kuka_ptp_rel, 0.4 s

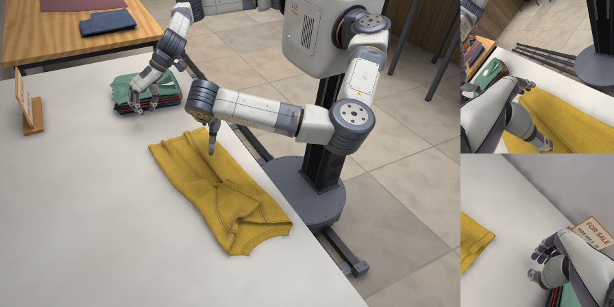R joints 80 28 -86 91 45 -68 63, 657 -60 75, 8 1 -100, 99 12 9, 18, tips 15 30 125, 21 63 126, 4 63 125, -13 64 122, -28 66 109. L joints 72 44 -69 85 112 -88 -75, 523 177 85, 0 0 -100, 42 91 0, 96, tips 10 8 123, 22 -113 121, 4 -115 124, -13 -114 119, -30 -108 100. Torso joints 614. Base. Camera 797 856 685, -32 -67 -67, -90 43 0

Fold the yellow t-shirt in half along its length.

R: PTP_REL {A1 -0.01, A2 3.57, A3 0.44, A4 4.47, A5 4.54, A6 4.40, A7 -8.98}
R: GRIP(31.4)
R: SET_thumb({thumb_x 0.0, thumb_y -3.0, thumb_z 0.0})
R: SET_index({index_x 0.0, index_y 2.0, index_z 0.0})
R: SET_middle({middle_x 0.0, middle_y 3.0, middle_z 0.0})
R: SET_ring({ring_x 0.0, ring_y 3.0, ring_z 0.0})
R: SET_little({little_x 0.0, little_y 2.0, little_z 0.0})
L: PTP_REL {A1 0.74, A2 -2.58, A3 0.39, A4 -5.48, A5 -0.76, A6 0.21, A7 0.53}
L: GRIP(63.9)
L: SET_thumb({thumb_x -0.5, thumb_y -10.0, thumb_z -0.1})
L: SET_index({index_x -0.1, index_y 16.4, index_z 0.3})
L: SET_middle({middle_x -1.0, middle_y 15.8, middle_z 0.0})
L: SET_ring({ring_x 0.0, ring_y 16.0, ring_z -0.1})
L: SET_little({little_x -0.2, little_y 8.3, little_z 4.2})
SET_base({forward 0.0, left 0.5, turn_left -0.01})
